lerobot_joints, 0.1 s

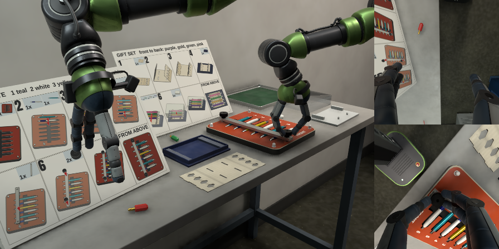R joints -60 33 43 4 -113 6, 329 218 58, 3 4 -100, 59 81 5, 19, tips 0 -18 145, 12 17 146, -12 18 146. L joints 71 53 29 -38 -95 -70, 224 843 186, -1 0 -100, -100 2 1, 126, tips 0 75 145, 12 -74 147, -12 -74 147. Torso joints 816. Base. Camera -320 1050 449, 76 -55 -34, -58 -81 -1
{"right_j1.pos": -59.8, "right_j2.pos": 33.1, "right_j3.pos": 43.0, "right_j4.pos": 3.7, "right_j5.pos": -112.9, "right_j6.pos": 6.2, "right_grip.pos": 15, "right_thumb_x.pos": 0.0, "right_thumb_y.pos": -18.2, "right_thumb_z.pos": 144.7, "right_index_x.pos": 11.5, "right_index_y.pos": 17.4, "right_index_z.pos": 146.4, "right_middle_x.pos": -11.5, "right_middle_y.pos": 17.7, "right_middle_z.pos": 146.1, "left_j1.pos": 71.0, "left_j2.pos": 52.6, "left_j3.pos": 28.8, "left_j4.pos": -38.0, "left_j5.pos": -94.8, "left_j6.pos": -70.5, "left_grip.pos": 100, "left_thumb_x.pos": 0.0, "left_thumb_y.pos": 75.2, "left_thumb_z.pos": 145.4, "left_index_x.pos": 11.5, "left_index_y.pos": -74.1, "left_index_z.pos": 146.5, "left_middle_x.pos": -11.5, "left_middle_y.pos": -74.1, "left_middle_z.pos": 146.5, "t1.pos": 815.9, "forward.pos": 0.0, "left.pos": 0.0, "turn_left.pos": 0.0}

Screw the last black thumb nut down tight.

{"right_j1.pos": -57.4, "right_j2.pos": 31.5, "right_j3.pos": 45.8, "right_j4.pos": 17.6, "right_j5.pos": -110.4, "right_j6.pos": 29.2, "right_grip.pos": 3, "right_thumb_x.pos": 0.0, "right_thumb_y.pos": -13.3, "right_thumb_z.pos": 143.7, "right_index_x.pos": 11.5, "right_index_y.pos": 13.4, "right_index_z.pos": 145.2, "right_middle_x.pos": -11.5, "right_middle_y.pos": 13.4, "right_middle_z.pos": 144.5, "left_j1.pos": 71.0, "left_j2.pos": 52.7, "left_j3.pos": 28.7, "left_j4.pos": -38.0, "left_j5.pos": -94.7, "left_j6.pos": -70.4, "left_grip.pos": 100, "left_thumb_x.pos": 0.0, "left_thumb_y.pos": 75.2, "left_thumb_z.pos": 145.4, "left_index_x.pos": 11.5, "left_index_y.pos": -74.1, "left_index_z.pos": 146.5, "left_middle_x.pos": -11.5, "left_middle_y.pos": -74.1, "left_middle_z.pos": 146.5, "t1.pos": 815.9, "forward.pos": 0.0, "left.pos": 0.0, "turn_left.pos": 0.0}
